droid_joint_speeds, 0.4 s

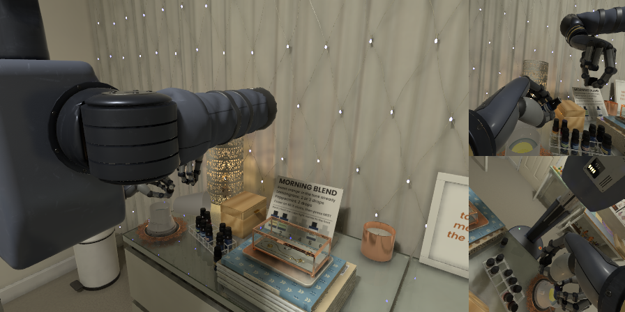R joints 90 -1 -97 65 124 -104 -122, 446 41 233, 0 1 -100, -99 -17 0, 13, tips 16 31 124, 24 59 125, 6 59 125, -10 43 56, -22 42 51. L joints 57 64 -116 117 97 58 1, 451 155 169, 52 -75 -40, -75 -18 -64, 19, tips 14 -27 125, 21 -61 126, 4 -61 124, -12 -60 121, -28 -58 109. Torso joints 752. Base. Camera -145 -527 545, 78 55 -28, 57 -82 -1

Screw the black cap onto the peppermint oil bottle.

[0.00, 0.00, 0.00, 0.00, 0.00, 0.00, 0.00, 1.00, 0.000, 0.000, 0.000, 0.000, 0.000, 0.000, 0.000, 0.000, 0.000, 0.000, 0.000, 0.000, 0.000, 0.000, 0.000, -0.31, -0.65, 0.24, -0.06, 0.46, 0.26, 0.86, 0.96, 0.000, 0.000, 0.000, 0.000, 0.000, 0.000, 0.000, 0.000, 0.000, 0.000, 0.000, 0.000, 0.000, 0.000, 0.000, -0.001, 0.000, 0.000, 0.000]
